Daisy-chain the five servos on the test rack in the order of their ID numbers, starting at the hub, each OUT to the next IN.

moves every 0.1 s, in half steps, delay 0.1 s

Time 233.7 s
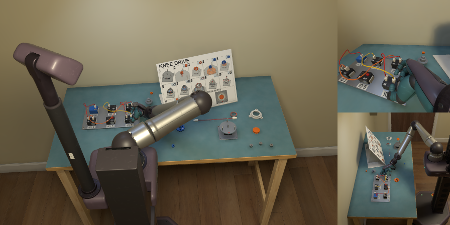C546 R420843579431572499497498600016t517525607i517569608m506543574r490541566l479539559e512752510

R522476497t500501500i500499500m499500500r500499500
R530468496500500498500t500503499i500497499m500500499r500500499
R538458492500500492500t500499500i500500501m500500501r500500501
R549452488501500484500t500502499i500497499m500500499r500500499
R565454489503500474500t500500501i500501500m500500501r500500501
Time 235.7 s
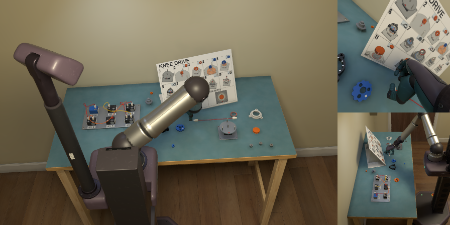C546 R504842576504600506495494600013t517527607i517567607m506543575r490540566l479539559e508720495

R544522500504502466500
R526520499504502470500
R512516499501500480500
R504510498501500488500
R500506496500500494500
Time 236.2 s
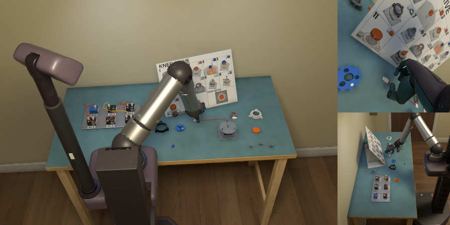C546 R512846577523597508495493600013t517527607i517567607m506543575r490540566l479539559e492716514

hold
R498500498
hold
hold
R496506498
R494514498500502500500
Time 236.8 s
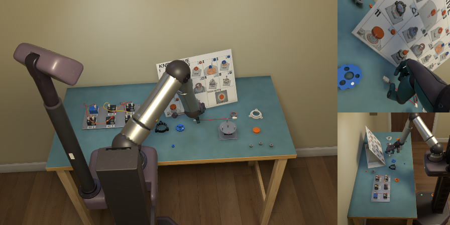C546 R513847577525596508495493600013t517527607i517567607m506543575r490540566l479539559e491717516

R494520498
R494522498
R496522498500502500500
R496522498
R498520500
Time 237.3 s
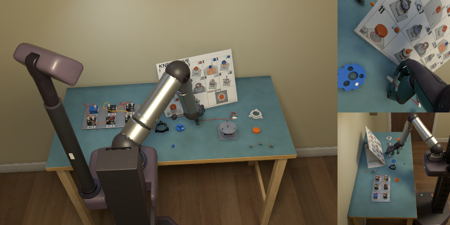C546 R512851576525596508496493600013t517527607i517567607m506543575r490540566l479539559e490719519

R498516498
R498510498
hold
hold
Rt501504501i500495500
